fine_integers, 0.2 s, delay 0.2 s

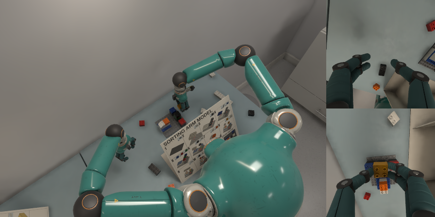R 485 -65 932, 0 0 -100, -100 10 0, 25, tips 0 -21 144, 12 21 146, -12 21 146. L 433 315 953, 0 0 -100, 34 -94 0, 46, tips 0 32 146, 12 -31 147, -12 -31 147. Base. Camera 4 304 1932, 46 -24 -86, -59 -80 -9
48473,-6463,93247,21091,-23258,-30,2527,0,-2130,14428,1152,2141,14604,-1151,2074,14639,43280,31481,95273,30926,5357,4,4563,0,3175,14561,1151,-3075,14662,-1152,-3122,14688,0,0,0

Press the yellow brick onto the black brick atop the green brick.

48393,-3714,90870,21560,-22914,-41,1041,0,396,13297,1152,230,13867,-1152,-53,13778,43279,31479,95272,30918,5354,5,4520,0,3171,14567,1151,-3005,14664,-1152,-3112,14695,4,5,2
